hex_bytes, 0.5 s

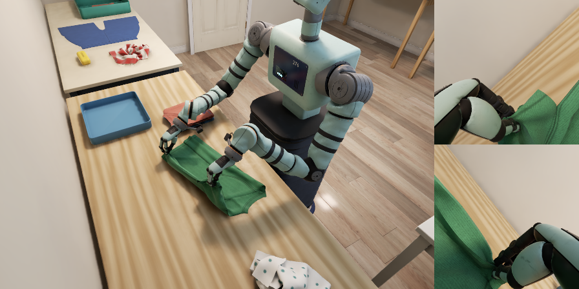R -203 813 796, -25 94 -25, -68 -35 -64, 0, tips 12 28 104, 18 39 105, 4 38 105. L -8 746 583, -18 97 -15, 75 24 62, 0, tips 12 -31 104, 18 -41 105, 4 -37 104. Base. Camera 851, 1 69 72, 100 -1 0

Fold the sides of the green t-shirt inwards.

7F47207BF6687E97F9FFF800800800800800800800800800828AD47BE92979066CFFF800800800800800800800800800800800800
